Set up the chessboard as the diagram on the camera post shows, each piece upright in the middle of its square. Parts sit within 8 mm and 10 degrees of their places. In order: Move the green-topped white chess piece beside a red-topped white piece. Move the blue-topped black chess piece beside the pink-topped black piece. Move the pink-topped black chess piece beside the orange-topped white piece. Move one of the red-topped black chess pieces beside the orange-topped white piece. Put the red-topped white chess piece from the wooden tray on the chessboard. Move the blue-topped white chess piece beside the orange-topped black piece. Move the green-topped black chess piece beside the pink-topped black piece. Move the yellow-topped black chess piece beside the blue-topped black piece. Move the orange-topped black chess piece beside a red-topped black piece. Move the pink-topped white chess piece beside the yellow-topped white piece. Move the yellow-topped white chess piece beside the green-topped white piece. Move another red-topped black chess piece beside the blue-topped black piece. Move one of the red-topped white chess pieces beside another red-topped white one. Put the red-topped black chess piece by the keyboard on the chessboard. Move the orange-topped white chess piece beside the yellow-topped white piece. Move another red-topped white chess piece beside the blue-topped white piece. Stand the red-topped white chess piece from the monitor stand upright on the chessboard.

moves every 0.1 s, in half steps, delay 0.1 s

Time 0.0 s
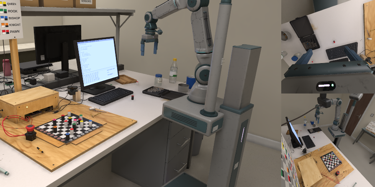C519 R521576672501600500430501429110e577490609

hold
B500500498
B499500492
B498500484
B496500474
R502500500 B495500466
B494500458
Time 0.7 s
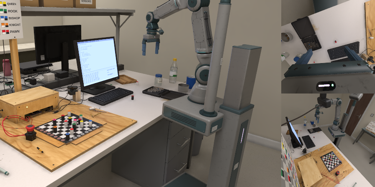C519 R526576675501600500426501432110e579490610

R502500502 B493500452
B492500445
B491501439
B491501432
B490501427
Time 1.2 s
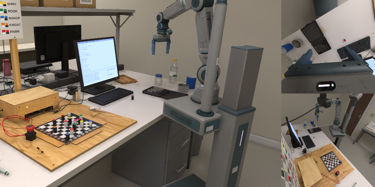C519 R546576686501600500415501447110e586490613

R502500500 B489501422
B488501418
B488501415
B488501413
B487501411
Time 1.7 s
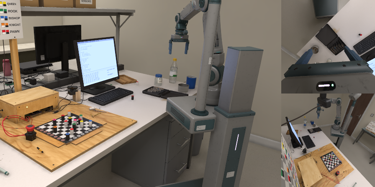C519 R580576695501600499404500473110e598490613

B487501409
B487501409
B487501410
B487501412
B488501414
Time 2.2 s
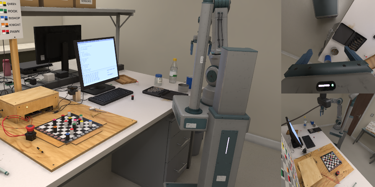C519 R618576693500600499400500504110e609490610

B489501417
B489501421
B489501425
B490501430
B491501436
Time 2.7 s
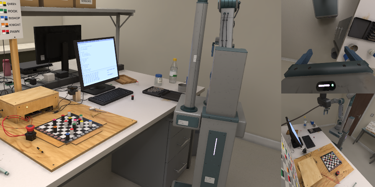C519 R650576682500600499405500532110e619490604

B492501443
B493501451
R498498500 B494501458
B495501465
R498500502 B496501472
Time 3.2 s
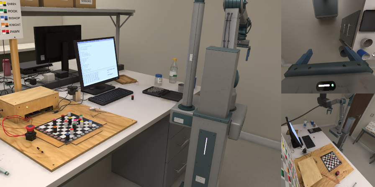C519 R669576670500600499413500549110e623490599

B497500481
B498500490
hold
hold
R500500500
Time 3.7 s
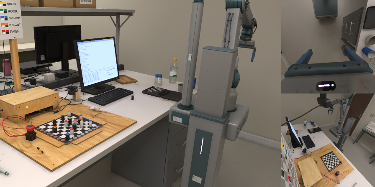C519 R673576666500600499415500553110e624490598

hold
hold
R500500500500484500460
R500500500502466500460
R500500500502450500460
R500500500500440500460
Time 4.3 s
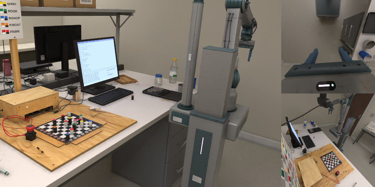C519 R673576666500600500406500535052e624490598

R500500500500432500471
R502500500500428500500
R500500498500426500500
R500500500500428498500
R500500500500428498500
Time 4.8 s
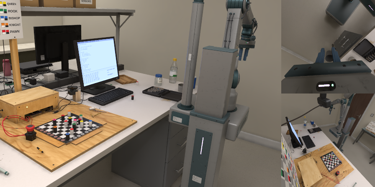C519 R673576666500600500404500473023e625490597

R500500500500428500500
R500500500500428500500
R500500500500432500500
R500498500500444500500
R500498500500456500500
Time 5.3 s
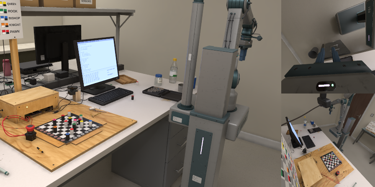C519 R673576666500600500435500424023e626490597

R502500500500474500500
hold
hold
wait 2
B500500501
B500500506
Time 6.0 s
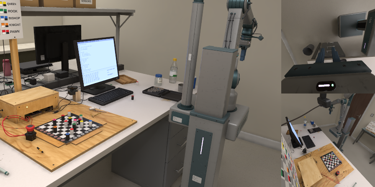C519 R673576666500600500444499417023e626490597

B499500513
B499500522
R498500500 B499500529
R498500500 B499500536
B499500542
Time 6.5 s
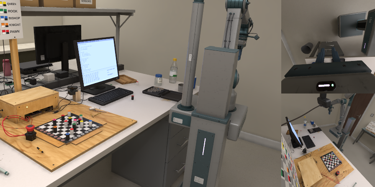C519 R663576671500600500452499412023e623490598

B499500548
B498500554
B498500560
R498500500 B498500565
B498500571
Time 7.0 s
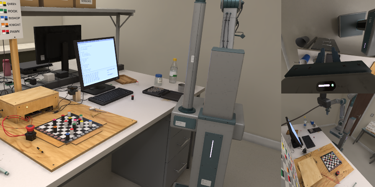C519 R642576678500600500468500405023e616490599

B497500575
B497500579
B497500582
B497500586
B497500589
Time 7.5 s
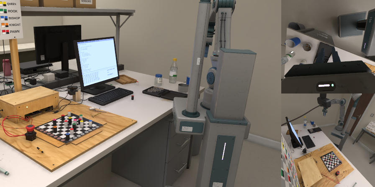C519 R609576681500600499496499400023e606490597

B497500591
R498500500 B497500592
B497500592
B497500592
B497500592
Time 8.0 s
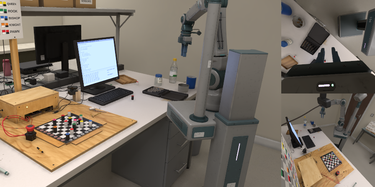C519 R571576673500600499527499404023e595490593

B497500591
B497500589
B497500586
B497500584
B497500580
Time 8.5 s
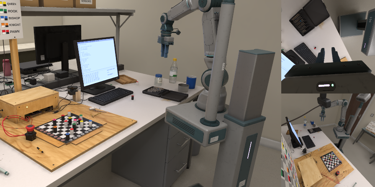C519 R540576654500600500555499417023e586490585

B497500576
R502498500 B497500571
B498500567
R502500502 B498500561
B498500555
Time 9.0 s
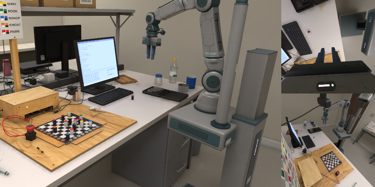C519 R519576633500600500574500433023e581490577

B498500549
B498500543
B499500536
B499500528
B499500521
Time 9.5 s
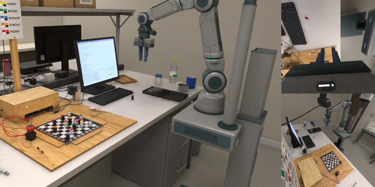C519 R510576619500600500583500444023e579490572

R502500502 B499500514
B500500507
hold
hold
hold
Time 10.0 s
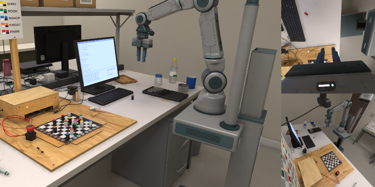C519 R509576616500600500584499446023e579490571

B500500500
B505500499
B515500497
B529500494
B543500490
B554499486
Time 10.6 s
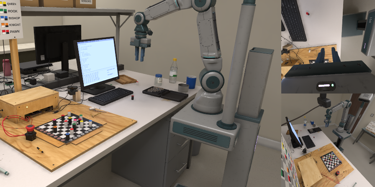C519 R503576620500600500584500446023e570490576

B562499484
B566499484
B567499487
B564499486
B558499488
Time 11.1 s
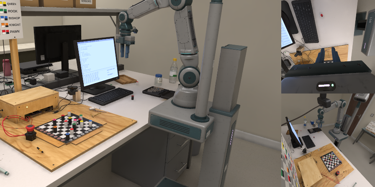C519 R478576643500600500581499441023e544490596

B548499490
B536499494
B522500497
hold
hold
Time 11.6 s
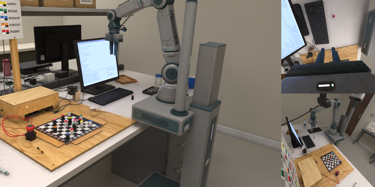C519 R464576657501600499579499439023e530490606

hold
hold
hold
hold
R494512481
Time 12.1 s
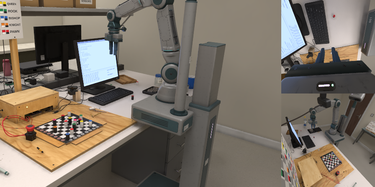C519 R465576656500600500579499439023e531490605

R484526462500502502500
R477540439502504502500
R472550426500506500500
R466558412500506500500
R462564405500506500500
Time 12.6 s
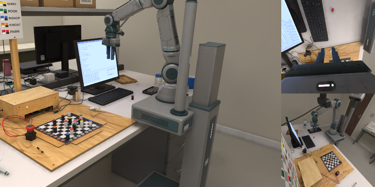C519 R458587641500600500577500437023e529490603

R463566399500506500500
R463568399498508500500
R461568401498508500500
R461566401500506500500
R463566399500506500500
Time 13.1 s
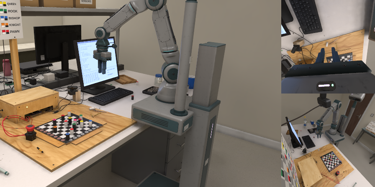C519 R450602618500600500574500432023e518494598

R463566399500506502500
R463566401498506502500e442528457
R463566401498506500500
R461566401500506500500
R461566401500506502500
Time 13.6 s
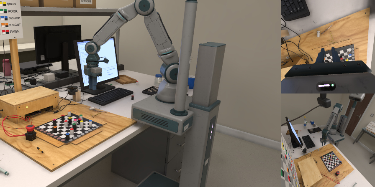C519 R440619593501600500570500428023e503501587

R466562408500506502500
R471556416498506500500
R473544433498506500500
R479534449
R489518471
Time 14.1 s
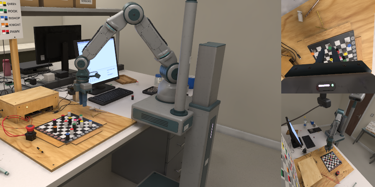C519 R432633572500600500566500425023e492511577

hold
hold
hold
hold
R500514502
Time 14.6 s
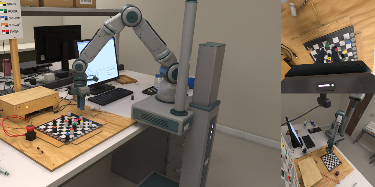C519 R431635570500600500566500425023e491512576

R500528504
R499538506
R499538506
R500534504
R500530502
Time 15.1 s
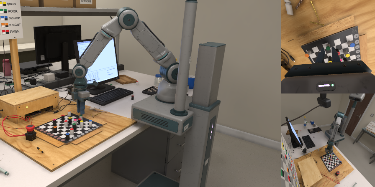C519 R431643571500600500566500425023e486516576

R500524500
R500520500
hold
hold
hold
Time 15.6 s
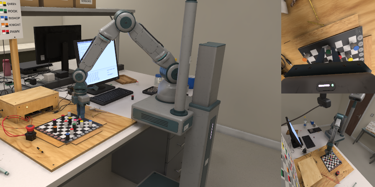C519 R431647571500600500566500425023e484518576

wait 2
R500500500502502500477
hold
R500500500500500500500
hold
R502492500
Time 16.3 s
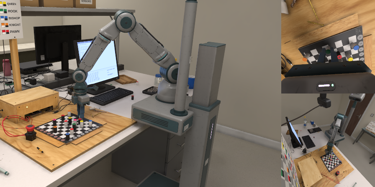C519 R431647571500600500566500425015e484518576

R502480498
R500464500
R500450502
R501446488e533472492
R506454464
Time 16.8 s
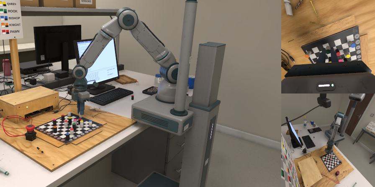C519 R431639571500600500566500425015e490513576

R511466435
R514478411
R516490397
R516502391
R515514403
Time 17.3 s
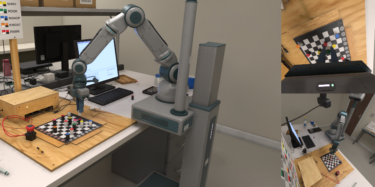C519 R434633551500600501566501424015e495513565

R513522421
R508522449
R503512474
hold
hold
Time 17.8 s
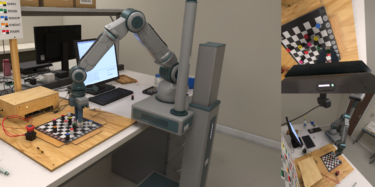C519 R436637536500600501566501425015e495516559

hold
hold
R500522502
R500542502
R500550500
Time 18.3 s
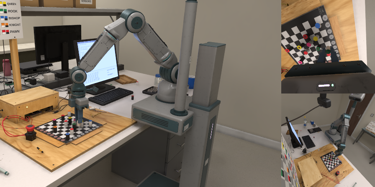C519 R436641537500600501566500425015e493518558

R500540500
R500528500
R500518500
R500508500
hold
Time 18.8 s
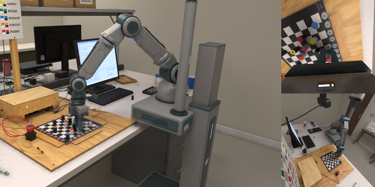C519 R436647537500600500566501425015e490522557

hold
R500504500500500500510
R500504500500500500508
hold
hold
R500486502
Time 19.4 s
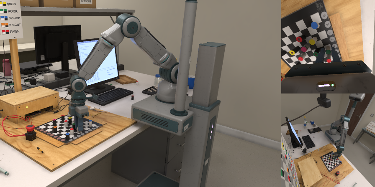C519 R436648537500600500566500425023e490522557

R500466500
R497456490
R489462471e515494488
R476476447e505514472
R466490426e494532463
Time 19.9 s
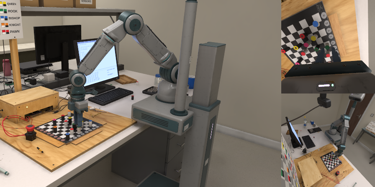C519 R434640533500600500566500425023e493520555

R466502422e486542462
R471512434e484544466
R481514456e487532476
R492508479e493516489
Re498504498
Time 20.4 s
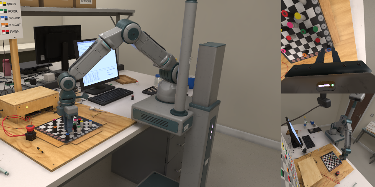C519 R427641517500600501566501425023e490529548

hold
hold
hold
R500514502
R500526500
R500532500
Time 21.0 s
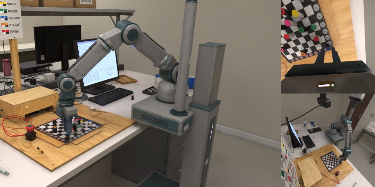C519 R427643517500600501566501425023e489530548

R500524500
R500514502
hold
hold
hold
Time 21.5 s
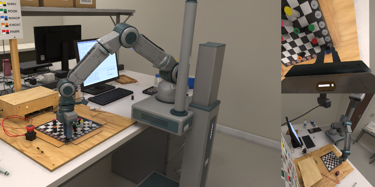C519 R427647517500600500566501425023e488532547

hold
R500498500498500500477
hold
R500500500500500500500
hold
R502498500
R500486502
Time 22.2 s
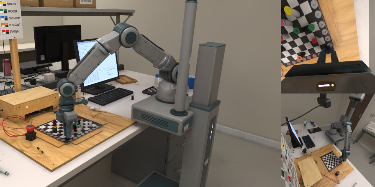C519 R427647517500600500566500425015e488532547

R500472502
R500454500
R500446504
R486448515
R470458533
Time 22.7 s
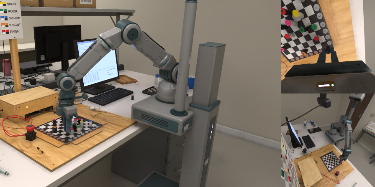C519 R427638518499600500566500425015e490526550

R450468551
R437478563e471508529
R425488574e462518532
R421498580e456528535
R423506580
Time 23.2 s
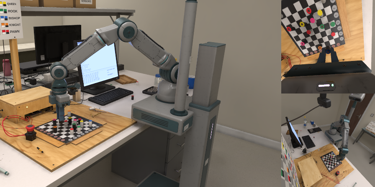C519 R412632532500600500566500425015e483529558

R431514573
R443520556
R457526542
R475520523
hold
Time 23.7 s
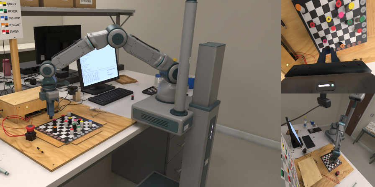C519 R397636547500600500566500425015e473538565

hold
hold
hold
R500520500
R500542498
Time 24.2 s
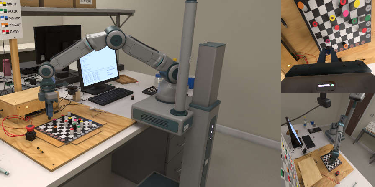C519 R397637547500600500566500425015e473538565

R500550498
R500542500
R500526502
R500518502
R500508500
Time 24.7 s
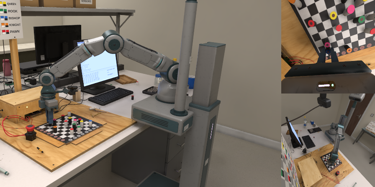C519 R397647547500600500566500425015e471543564

hold
hold
R500500500500500500510
R500500500500500500508
R500500500
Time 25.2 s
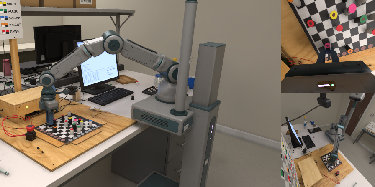C519 R397648547500600500566500425025e471543564

hold
R500488500
R500468500
R511460509
R527472525
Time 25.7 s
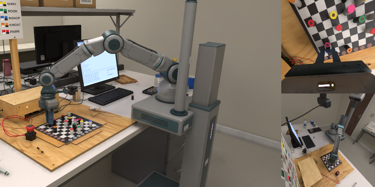C519 R397644547500600500566500425023e472540565

R531490528
R518498516
hold
R500500500
hold
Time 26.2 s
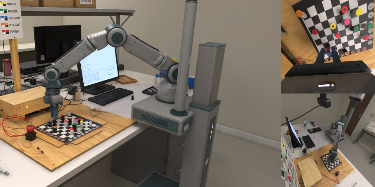C519 R402642551500600500566500425023e474535567

hold
R500512500
R500526500
R500530502
R500524500
